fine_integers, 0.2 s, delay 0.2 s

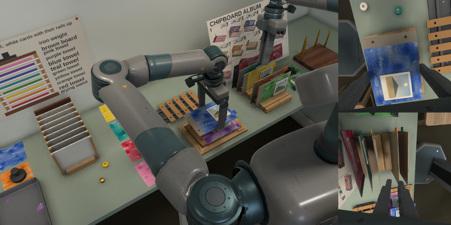R 631 -241 192, -26 22 -94, -96 2 27, 16. L 527 26 97, 0 0 -100, 99 16 0, 119. Camera -182 380 966, 66 -18 -73, -33 -94 -7
63058,-24076,19249,21130,-22134,-5344,1612,52696,2565,9662,-20346,-23894,12,11896

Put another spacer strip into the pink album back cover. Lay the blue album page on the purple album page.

69152,-24292,17280,24267,-19971,-93,1612,52844,2748,7926,-19999,-24206,6,11290
